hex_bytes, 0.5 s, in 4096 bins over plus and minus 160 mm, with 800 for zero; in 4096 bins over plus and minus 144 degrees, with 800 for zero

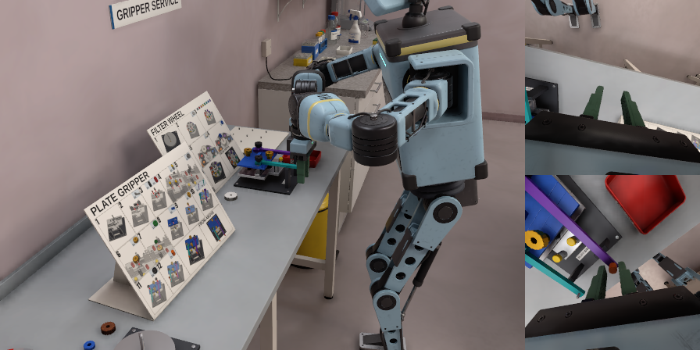R 139 716 1654, 1 100 0, 76 0 65, 22. L 107 655 1320, 0 100 0, -33 0 -94, 33. Base. Camera 828, -1 44 90, 100 1 0

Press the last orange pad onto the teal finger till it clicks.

A808B2570802802801B55800800800800800800B36800800800
